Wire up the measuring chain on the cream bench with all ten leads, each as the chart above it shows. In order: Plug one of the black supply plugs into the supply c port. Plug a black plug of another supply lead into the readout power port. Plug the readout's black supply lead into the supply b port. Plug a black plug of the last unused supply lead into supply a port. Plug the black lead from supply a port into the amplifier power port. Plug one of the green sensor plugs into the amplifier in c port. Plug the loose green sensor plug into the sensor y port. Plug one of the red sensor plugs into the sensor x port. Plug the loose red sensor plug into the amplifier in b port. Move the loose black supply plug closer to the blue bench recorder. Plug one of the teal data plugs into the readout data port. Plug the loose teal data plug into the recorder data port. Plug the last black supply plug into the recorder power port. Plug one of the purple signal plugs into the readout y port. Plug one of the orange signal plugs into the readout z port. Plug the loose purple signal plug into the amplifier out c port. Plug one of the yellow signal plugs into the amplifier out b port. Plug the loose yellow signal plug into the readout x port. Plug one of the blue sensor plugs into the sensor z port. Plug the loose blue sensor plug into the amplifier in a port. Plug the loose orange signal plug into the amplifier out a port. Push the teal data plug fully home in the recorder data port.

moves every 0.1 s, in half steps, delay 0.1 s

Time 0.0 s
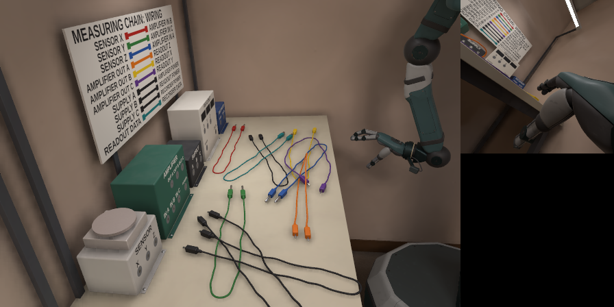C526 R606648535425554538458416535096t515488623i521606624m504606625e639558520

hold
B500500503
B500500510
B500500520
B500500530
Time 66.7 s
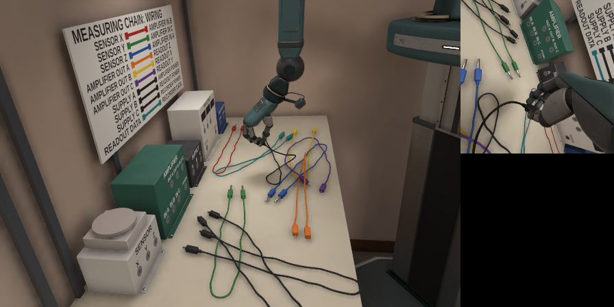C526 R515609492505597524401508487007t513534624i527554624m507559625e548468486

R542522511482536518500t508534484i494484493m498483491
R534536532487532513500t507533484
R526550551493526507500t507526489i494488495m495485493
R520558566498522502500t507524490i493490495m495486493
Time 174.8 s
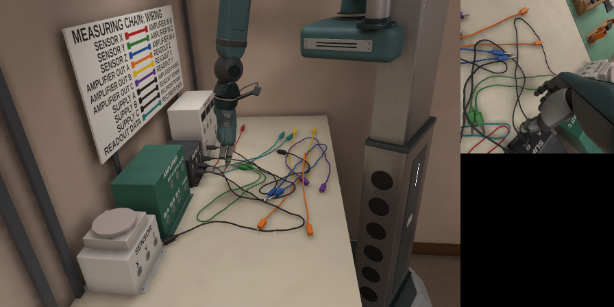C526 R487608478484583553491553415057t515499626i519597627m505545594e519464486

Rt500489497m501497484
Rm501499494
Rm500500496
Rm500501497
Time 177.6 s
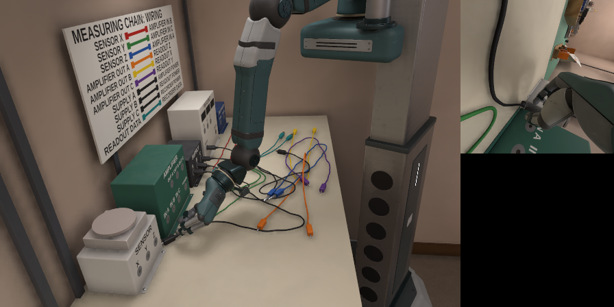C526 R457634424416553507496507400011t515528624i516565625m506543574e522516466

R497522500
R500520500
R500514500
R501508502
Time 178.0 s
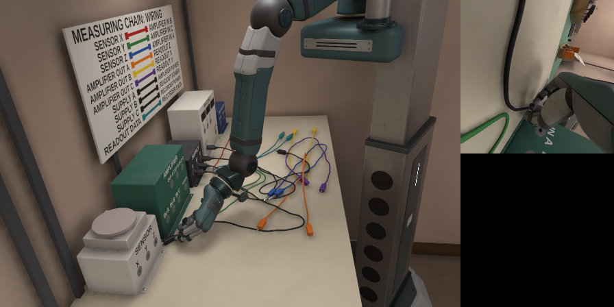C526 R456638424416554508495507400011t515528624i516565625m506543574e522521466

R500502500
Rt500504500i500497500
hold
Rt500504500i500497500
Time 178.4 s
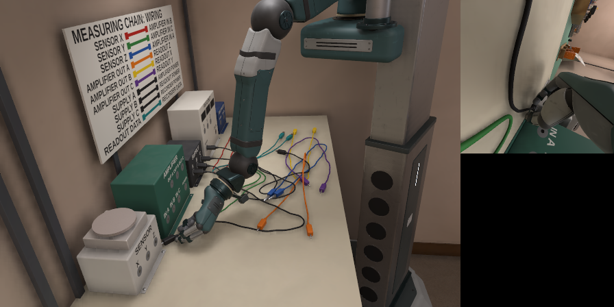C526 R456638424416554508495506400008t516531624i515564625m506543574e522521466

Rt499503500i500496500
Rt499503500
Rt500503500i501496500
Rt500503500i500500499
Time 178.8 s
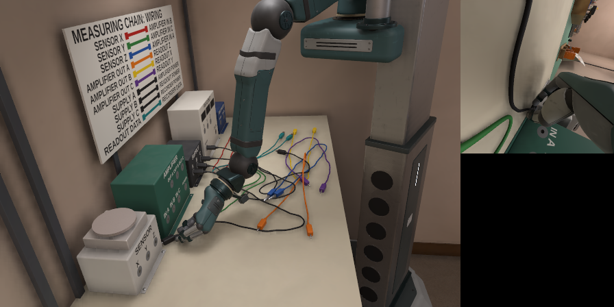C526 R456638424416554508495506400003t515534624i515561626m506543574e522521466

Rt500503500i500501500
Rt500504500i500501500
Rt501505498i501493498m500500499
R500500500m500500498
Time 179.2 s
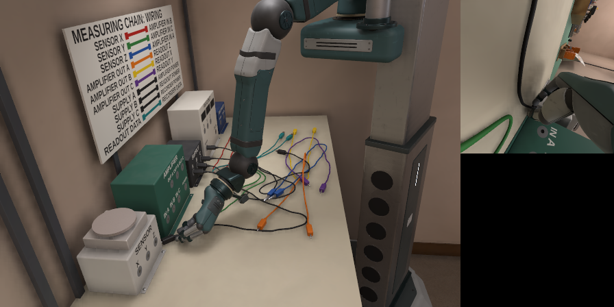C526 R456638424416554508495506400000t515538624i516561625m506544574e522521466

Rt500503499m500500497
hold
Ri501494499
Rm500500499
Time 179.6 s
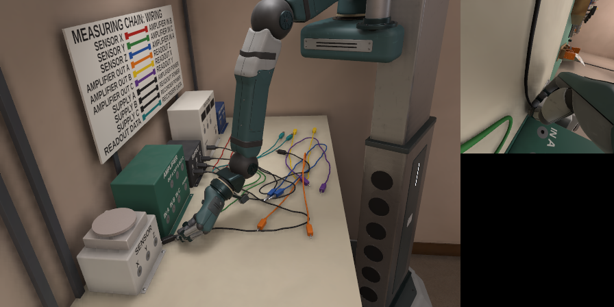C526 R456638424416554508495507400000t515539623i516557624m506544572e522521466

hold
Rt500503499m500500499
Ri500496499m500500499
Rm500500499
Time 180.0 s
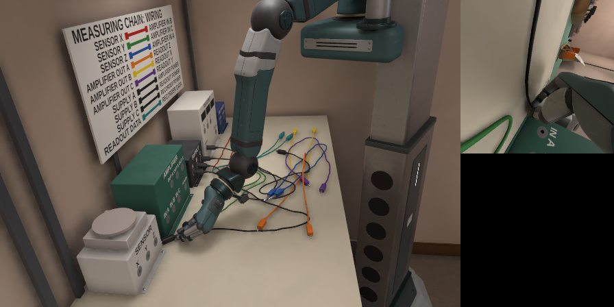C526 R456638424416554508495506400000t515539623i516557624m506544570e522521466

Rm500500499
Rt501504499
hold
hold
hold
R498500501
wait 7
R499500498
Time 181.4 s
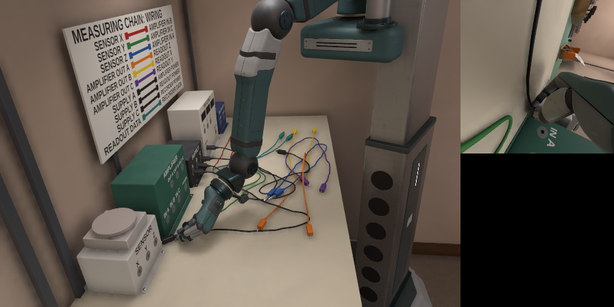C526 R456638424416554508495507400000t515539623i516556624m507544570e522521466

R504500502
R511498506
R519498513
R524498516
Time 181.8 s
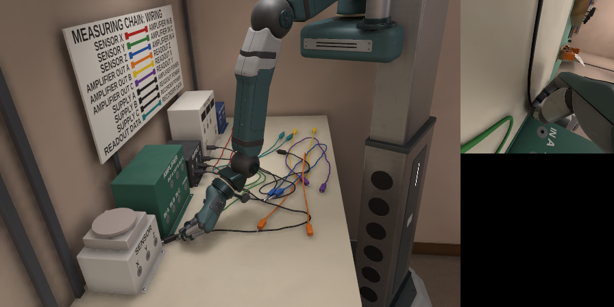C526 R459638425416554507495506400000t515539623i516556624m507544570e522520466

R528498520
R531498521
R527496519500500500500
R522496516t500504499i500496499
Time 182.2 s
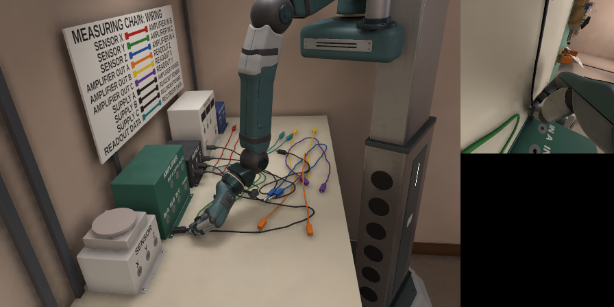C526 R465637429416554507496506400000t516539623i516556624m507544570e522518465

R514498509t500505499i501495499m500500499
Rt500506498i501494498
Rt500508497i501493497m500500498
Rt501509497i502491497
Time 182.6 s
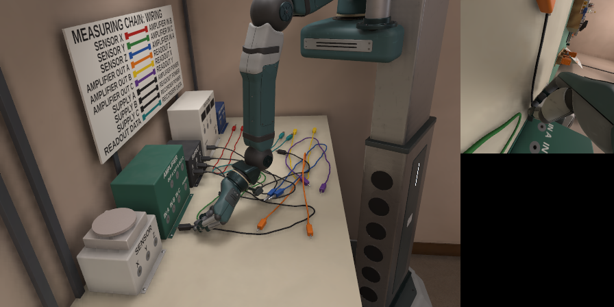C526 R467637430416554507496506400000t516539624i516555624m507544568e522517465

Rt501510497i502490497
Rt501511496i502489496m500500499
Rt500513495i501489495
Rt501514495i502487495m500500499
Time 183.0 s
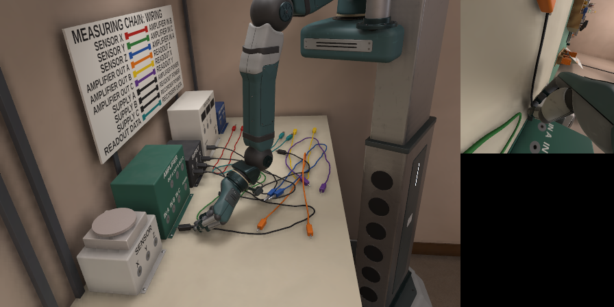C526 R467637430416554507496506400000t516540624i516555625m507544567e522517465

Rt501515495
Rt501516494i502485494m500500499
R506498498498504491500t501517493i502484493
R515496493490508479500t501518493i503483493m500501499
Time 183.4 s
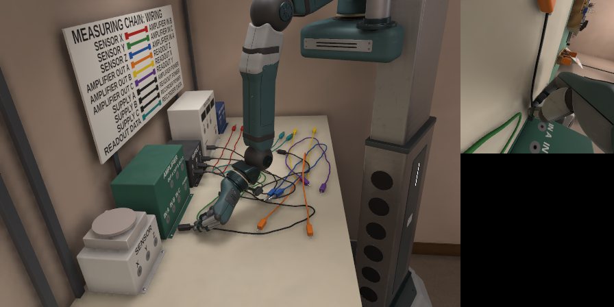C526 R467637430418556507495506400000t516540624i516555625m507544566e522516465

R524494487485516468500t502519492i504482492
R531492484483522456500t502520492i504481492
R534492478482526452500t502521491i504480491m500500499
R534492475482528452500t502522490i504479490
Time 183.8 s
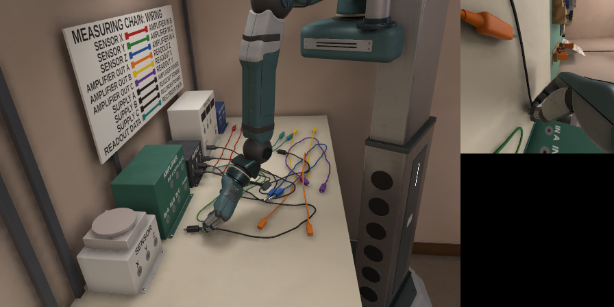C526 R474637427439579510480497402000t515540624i516554625m507545565e523508462

R532494472486530454500t502523490i504478490
R528496471488532455500t503524489i505477489
R525498473491528463500i504478489m500500501
R521500479493522471500t503525489i504477488
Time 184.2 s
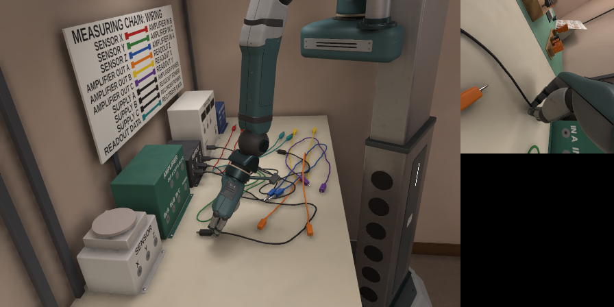C526 R481637421470595512457498410000t515541624i516554625m507545565e525502460

R512498487496514483500i505476488
Rt503521491i504480490m500500498
Rt502516494i503484493
R502500499500500500500
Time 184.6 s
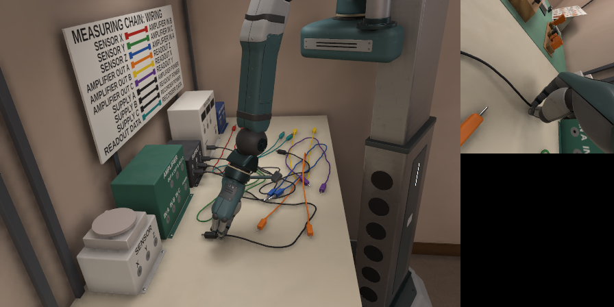C526 R483637419478597512452500412000t515541624i517554625m507545564e526501459

Rm500500499
R500500500i500484493
Rt500509496i499490495m500500502
Rt499495500i498502499m500499507
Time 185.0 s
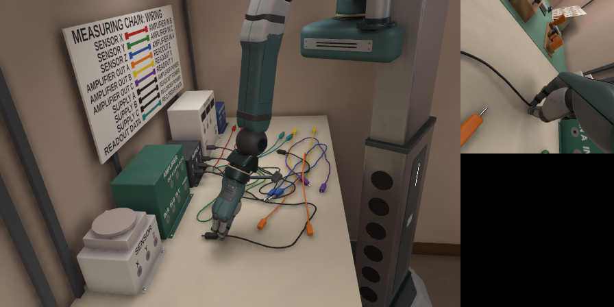C526 R483637419478597512452500413000t515541624i517555625m507545564e526501459

Rt501486501i499511500m500499506
Rt500485501i498513501m499499508
Rt500489501
Rt500496500i499504500m500500502
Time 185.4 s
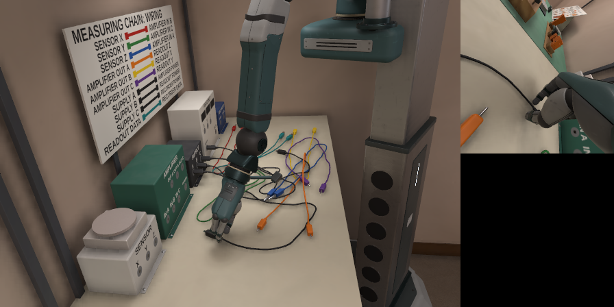C526 R483637419478597512452500412013t515527624i515567626m506543573e526501459

Rm500501501
R500498500t500497500i500502500
R500484500m500500501
R497464503i500502500
R492444509500502500500
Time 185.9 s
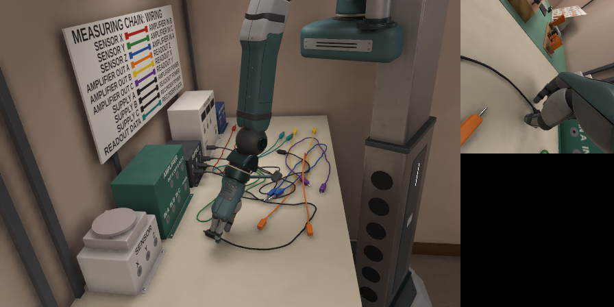C526 R483634419478597512452500412017t515524624i515569625m506544574e526498459

R486434515500504500500
R482436519500506500500
R480446520502506499500
R488468513502504499500
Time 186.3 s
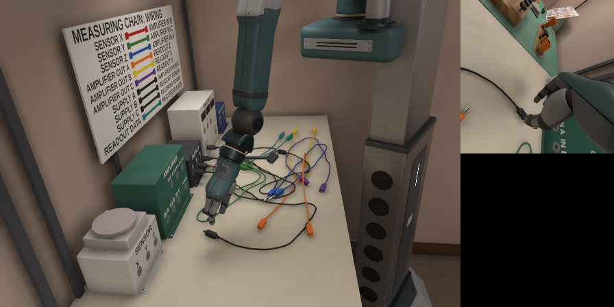C526 R480621422479597512449500414018t515524625i515570625m506544574e525485463

hold
hold
hold
Rt500499500i500502500
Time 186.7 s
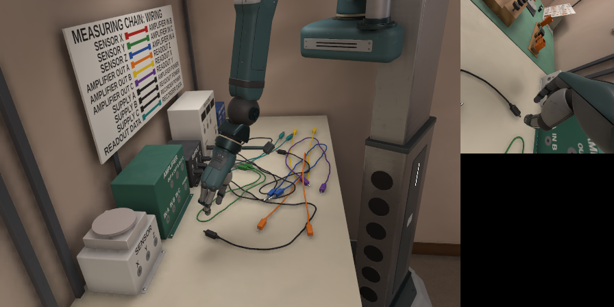C526 R479618424479597513448500415018t515524625i515570625m506544574e525484463

Rt500491501i501511502m499501510
Rt500479502i503522502m498512533
Rt500471499i506528499m498540546
Rt501474497i505520497m500554537
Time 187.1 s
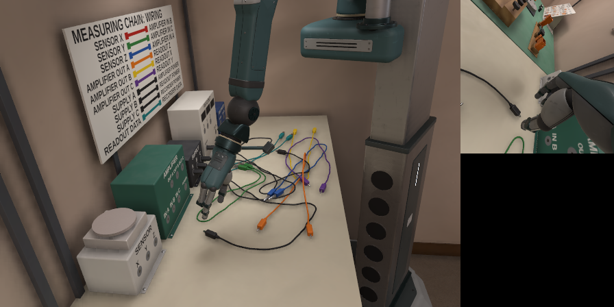C526 R479618424479597513448500415056t515504626i518593627m504557610e525484463

Ri506513497m502547516
Rm502526502
Rm501512499
Ri500501500
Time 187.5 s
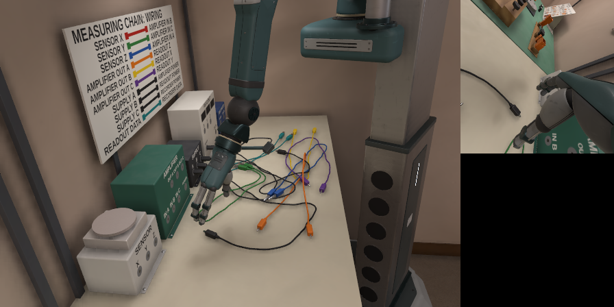C526 R479618424479597513448500415096t516488623i524605624m506605625e525484463

R497504500t500507501i500488501m500491500
R492516497499504498500t500511501i500484501m500488500
R488530495497508497500t499515501i500487500m500488500
R486536496496508495500t499512500i500489500m500488500
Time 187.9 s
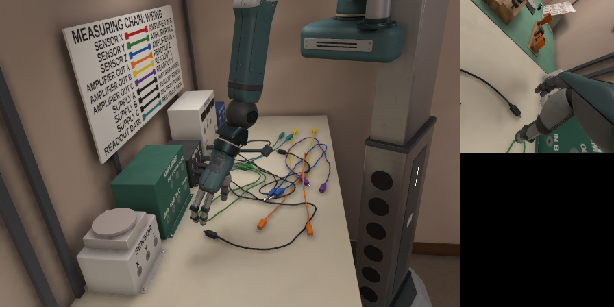C526 R477622423481597513446500416078t515499624i524590625m506594625e524488463

R486530496497506497500t500512500i500488500m500488500
R492516497499504498500t500512500i500488500m500488500
Rt500512500i500488500m500488500
Rt500510500i500488500m500488500
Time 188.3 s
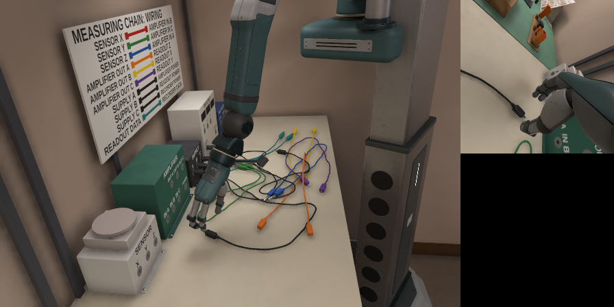C526 R476626422483598512443500418048t515514625i524576625m506579625e523492463

Rt500510500i500495500m500488500
Rt500509500i500495500m500495500
Rt500503500m500496500
Rt500504500
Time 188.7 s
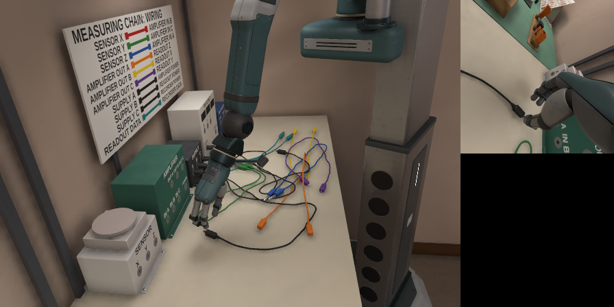C526 R476626422483598512443500418029t515524625i524568626m506569625e523492463

R501500502t500505499i499497499m500496499
R501508502t500503500i500499500m500498500
R500516500498500501500t501509498i499495499m500496499
R500524500t500501500i500501500m501500500
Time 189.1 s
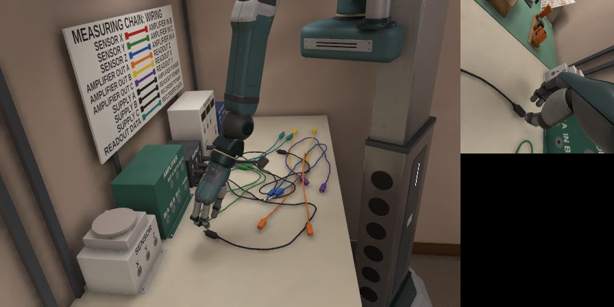C526 R476628422483598512443500418021t515529624i523565625m506565625e523494463

R502530499t500498500i500501500
R503532500
R501530502
R501526502
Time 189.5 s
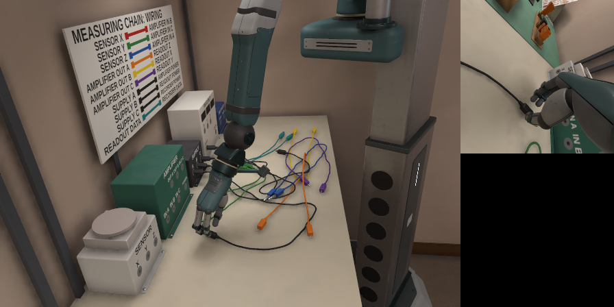C526 R476635422483598511443499418023t515528624i523566625m507566625e523501463

R500520500
R500512500
hold
hold
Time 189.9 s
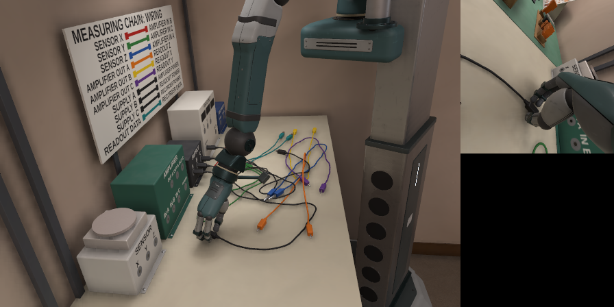C526 R476637422482598511443499418023t515528624i523564625m507566625e523503463

Rt500504501i501497501m500496501
Rt500504500
Rt500505500i500496500m500495500
Rt500505500i500494500m500494500
Ri500494500m500494500
